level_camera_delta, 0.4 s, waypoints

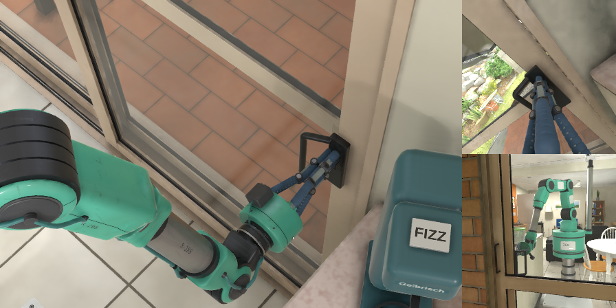R 120 1227 698, 67 0 74, 74 0 -67, 2. Camera 2204, -4 86 50, 100 5 0

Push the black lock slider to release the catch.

R502518502499501501498
